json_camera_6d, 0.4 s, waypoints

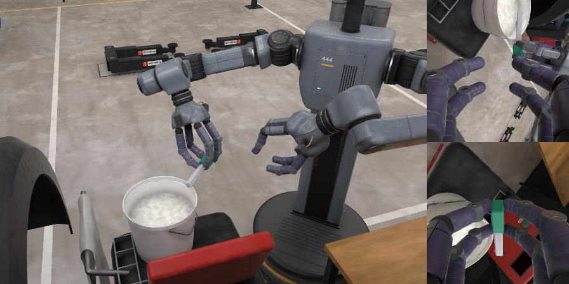R -23 54 1103, 34 93 16, 77 -17 -61, 12, tips 22 -15 175, 22 16 175, -22 15 175, -22 -15 176. L 142 32 989, -63 41 66, -63 -77 -13, 39, tips 22 29 176, 22 -29 176, -22 -29 175, -22 29 176. Camera 933, 0 -83 -56
{"right": {"position": [-0.023, 0.054, 1.103], "rotation": [0.536, -0.331, 0.777, 0.774, -0.175, -0.608], "gripper": 0.012, "thumb": [0.022, -0.015, 0.175], "index": [0.022, 0.016, 0.175], "middle": [-0.022, 0.015, 0.175], "ring": [-0.022, -0.015, 0.176]}, "left": {"position": [0.142, 0.032, 0.989], "rotation": [-0.455, 0.497, -0.739, -0.630, -0.766, -0.128], "gripper": 0.039, "thumb": [0.022, 0.029, 0.176], "index": [0.022, -0.029, 0.176], "middle": [-0.022, -0.029, 0.175], "ring": [-0.022, 0.029, 0.176]}}

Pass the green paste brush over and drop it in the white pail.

{"right": {"position": [-0.080, 0.069, 1.086], "rotation": [0.505, -0.343, 0.792, 0.842, -0.006, -0.539], "gripper": 0.000, "thumb": [0.022, 0.002, 0.167], "index": [0.022, -0.010, 0.162], "middle": [-0.022, -0.010, 0.162], "ring": [-0.022, 0.011, 0.164]}, "left": {"position": [0.142, 0.032, 0.988], "rotation": [-0.455, 0.498, -0.738, -0.630, -0.766, -0.128], "gripper": 0.040, "thumb": [0.022, 0.030, 0.176], "index": [0.022, -0.030, 0.176], "middle": [-0.022, -0.029, 0.175], "ring": [-0.022, 0.029, 0.176]}}
